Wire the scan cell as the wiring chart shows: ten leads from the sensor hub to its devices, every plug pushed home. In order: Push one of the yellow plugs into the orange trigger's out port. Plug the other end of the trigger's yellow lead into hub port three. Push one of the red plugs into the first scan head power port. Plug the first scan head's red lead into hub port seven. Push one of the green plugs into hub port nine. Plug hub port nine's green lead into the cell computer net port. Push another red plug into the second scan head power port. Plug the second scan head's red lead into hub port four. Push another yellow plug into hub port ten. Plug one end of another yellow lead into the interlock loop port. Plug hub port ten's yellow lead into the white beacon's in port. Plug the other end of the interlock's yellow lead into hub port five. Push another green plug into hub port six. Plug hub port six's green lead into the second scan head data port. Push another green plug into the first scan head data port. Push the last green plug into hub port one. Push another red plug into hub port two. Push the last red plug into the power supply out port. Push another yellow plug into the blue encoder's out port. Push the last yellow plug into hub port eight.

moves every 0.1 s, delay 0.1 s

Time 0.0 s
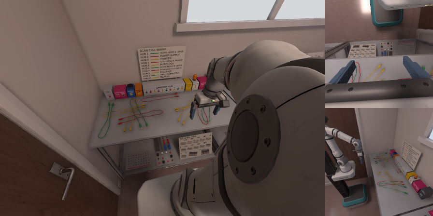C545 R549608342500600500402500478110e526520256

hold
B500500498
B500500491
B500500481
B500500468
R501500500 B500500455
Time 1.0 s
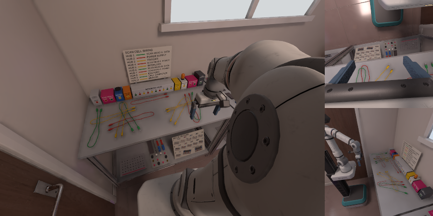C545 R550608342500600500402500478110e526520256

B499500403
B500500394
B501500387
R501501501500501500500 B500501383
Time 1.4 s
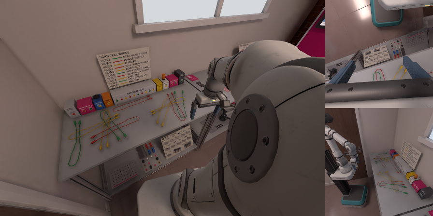C545 R550608342500600500402500478110e526520256

B499502381
B501500381
B503498383
R503502506 B499504392
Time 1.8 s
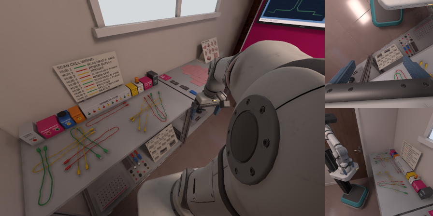C546 R550608341500600500402500479110e524520254

B498504396
B501498408
B500499409
B498504419
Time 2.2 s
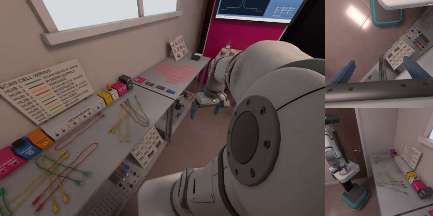C546 R549609341500600499402499479110e524520253

R493496491 B501500428
B502497435
B500501444
B500502453
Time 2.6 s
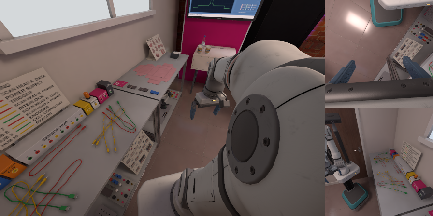C545 R549608341500600500402500479110e525520255

B501499464
R503502504 B501499472
R501501502500499500500 B501500484
R496499497 B502500496
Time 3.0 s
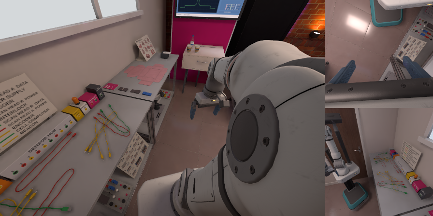C545 R550608342500600500402500478110e526520256

B505500508
B509500521
R499500501 B512500537
B515500552
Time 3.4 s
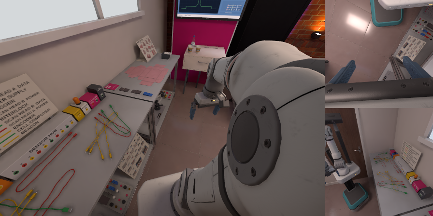C545 R549608342500600500402500478110e526520256

B518501565
R500500501 B521502576
B524501585
R499500500 B525501593
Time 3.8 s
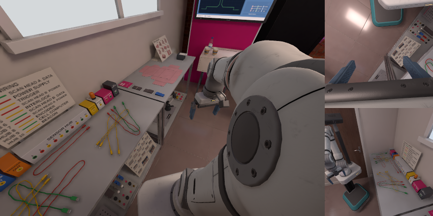C545 R549608342500600500402500478110e526520256

B527502602
R499500500 B529503610
B529502613
B529503618
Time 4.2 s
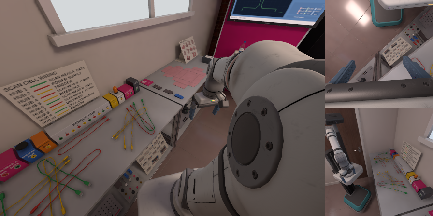C545 R549608341500600500402501478110e527520255

B531506620
B531506615
R497501502499499500500 B527503607
B526505605
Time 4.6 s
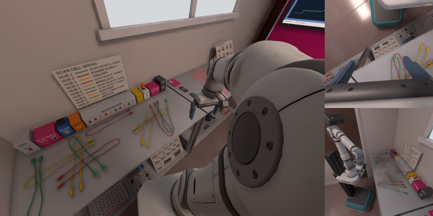C545 R549608341500600500403500478110e526520256

R501499498 B529510590
B526506576
B521502566
R510498494501501501500 B520506558
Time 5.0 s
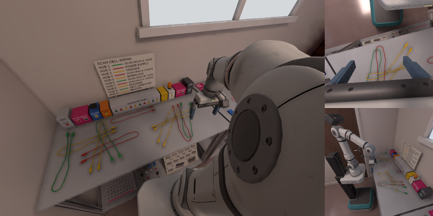C545 R548608342500600500403499477110e524520257

B517508544
B511504534
B508505530
R502500498 B506507519
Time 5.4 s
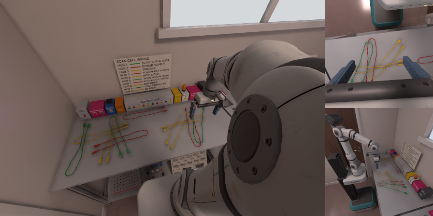C545 R549608342499600500402500478110e524520257

B502506512
R502500499
hold
hold
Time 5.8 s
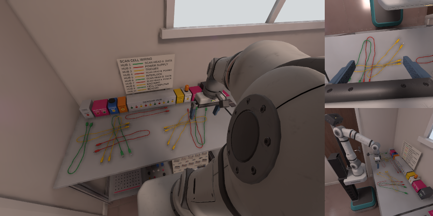C545 R549608342500600500402500478110e525520257

hold
hold
hold
hold
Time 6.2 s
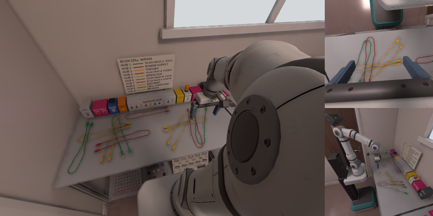C545 R549608342500600500402500478110e526520256

R500500501
hold
R500500500500500500460 B500500500
R497502506501500500460
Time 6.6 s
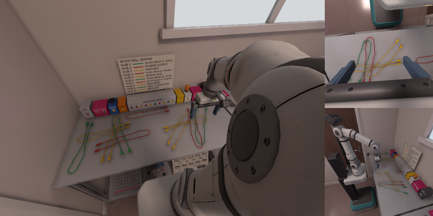C545 R549608342500600500402500478108e526520256

R494505515502500500460
R489511528504500501460
R483518541507500502460
R480525548509499502460
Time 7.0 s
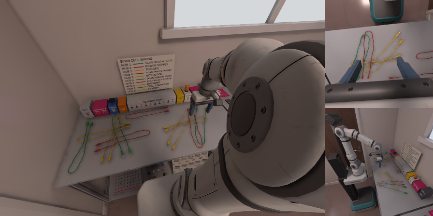C545 R545612353499600506402500478072e529519265

R479528550510499502460
R480530549510500503465
R480532547511500503500
R481533546511499502500
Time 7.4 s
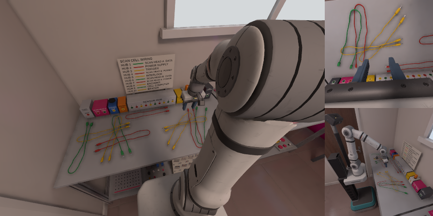C545 R536626374495598520403500477036e531520283

R481534546511499502500
R481535546511500503500
R481536545511500503500
R482536543511499503500
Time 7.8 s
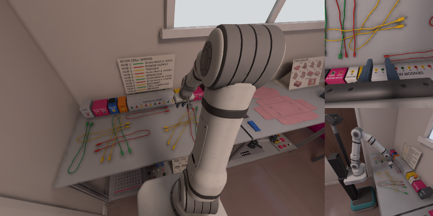C545 R528641393492594534403500477028e530524303

R483536542510499503500
R486533538509500502500
R487528533508500502500
R489524527506500501500
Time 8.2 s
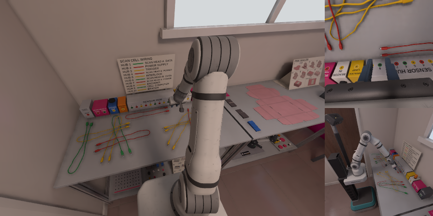C545 R521655409489588545403500476028e529533321

R492521524504500501500
R494518521
R495514517
R497508510501500500500
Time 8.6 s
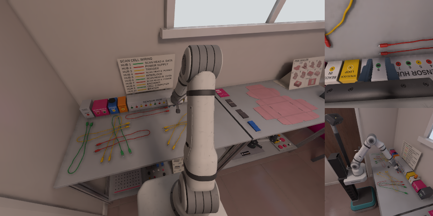C545 R519664418488587548403500476028e527540332

R498502504
hold
R500499500
hold
R500499500
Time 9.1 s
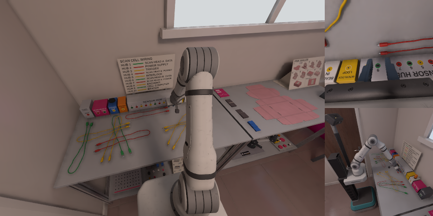C545 R518665419488587549403500476028e527541333

R498498499
R495497498498500499500
R493497496497500499500
R492497496497501499500
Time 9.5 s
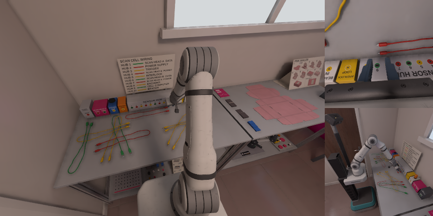C545 R517664419489588547403500476028e526540332

R492498497497503499500
R491498497496505499500
R490499496495506499500
R487498495494507499500
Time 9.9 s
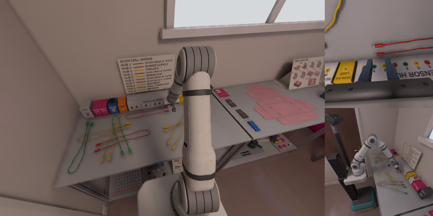C545 R513663417492590543402500481028e523540331

R482498493493509499500
R474498490491513499500
R465499487489517499500
R457500485488521500500
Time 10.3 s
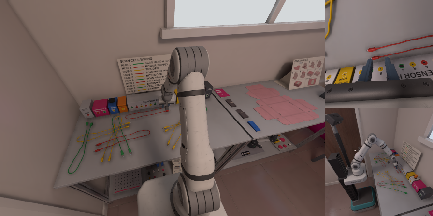C545 R503662414499595533400500497028e515541331

R452501483488523502500
R449501482490524503500
R447501481493525502500
R447503481496524502500
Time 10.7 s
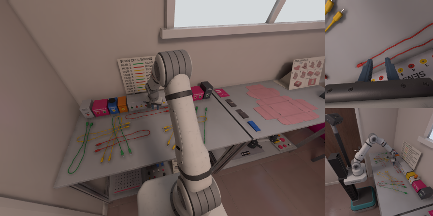C545 R482662407505599516405500531028e503544331

R449504482498524501500
R451504483501523500500
R453504484503523499500
R454506483504522497500
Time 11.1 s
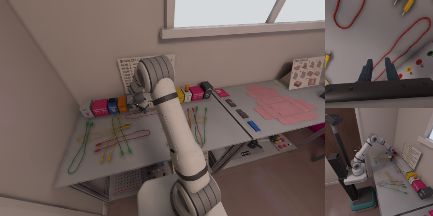C545 R460664399510599513421500562028e491548329

R455507484505522495500
R457509485506522493500
R460511486506521492500
R469513489505516493500
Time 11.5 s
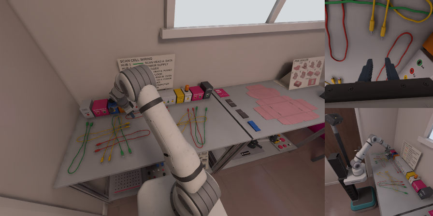C545 R441668392524596515446500584028e475558328

R480513494503508496500
R491509497502503498500
hold
hold
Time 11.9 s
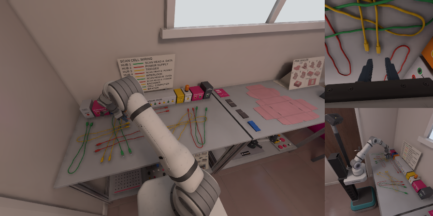C545 R433672390531594516456500590028e469563327

hold
R500500500
hold
R500500500500500500496
R500504501499501500500
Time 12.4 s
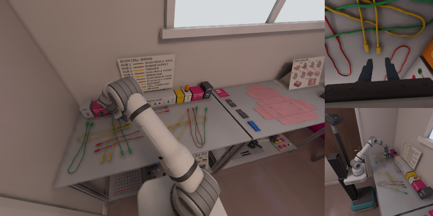C545 R433672390531594516456500590028e470563328

R500509501
R500515501499501500500
R500519500
R500520500
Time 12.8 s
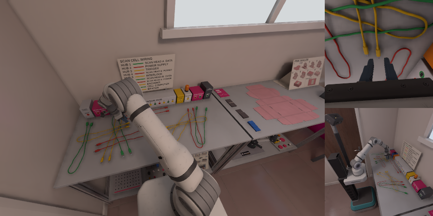C545 R433677390531594514458501591024e468567330

R500518500
R500512500
R500508500
hold
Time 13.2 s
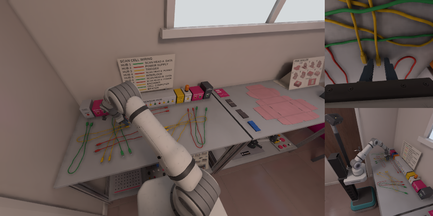C545 R433684390531594514458501591024e467570331

hold
R500500500500501500476
hold
hold
